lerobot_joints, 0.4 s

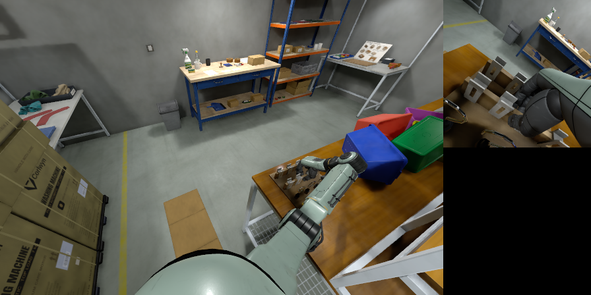R joints 61 47 62 35 -96 -67, 516 -551 49, 0 0 -100, 97 24 0, 4, tips 20 44 148, 31 67 149, 9 66 149, -13 48 73. Torso joints 634. Base. Head -10 43. Camera 111 -47 733, 72 -12 -69, -18 -98 -2
{"j1.pos": 60.8, "j2.pos": 47.4, "j3.pos": 61.5, "j4.pos": 35.0, "j5.pos": -95.5, "j6.pos": -67.4, "grip.pos": 3, "thumb_x.pos": 20.2, "thumb_y.pos": 43.8, "thumb_z.pos": 147.9, "index_x.pos": 31.1, "index_y.pos": 66.9, "index_z.pos": 148.9, "middle_x.pos": 8.6, "middle_y.pos": 66.0, "middle_z.pos": 149.1, "ring_x.pos": -13.4, "ring_y.pos": 48.4, "ring_z.pos": 72.7, "t1.pos": 633.6, "forward.pos": 0.0, "left.pos": 0.0, "turn_left.pos": 0.0, "pan.pos": -10.2, "tilt.pos": 43.1}

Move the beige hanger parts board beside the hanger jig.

{"j1.pos": 60.7, "j2.pos": 47.7, "j3.pos": 62.8, "j4.pos": 35.1, "j5.pos": -96.7, "j6.pos": -66.5, "grip.pos": 0, "thumb_x.pos": 22.4, "thumb_y.pos": 72.7, "thumb_z.pos": 135.6, "index_x.pos": 27.9, "index_y.pos": 55.4, "index_z.pos": 144.1, "middle_x.pos": 7.1, "middle_y.pos": 51.2, "middle_z.pos": 141.7, "ring_x.pos": -13.5, "ring_y.pos": 50.0, "ring_z.pos": 68.7, "t1.pos": 633.7, "forward.pos": 0.2, "left.pos": 0.0, "turn_left.pos": 0.0, "pan.pos": -10.3, "tilt.pos": 43.1}
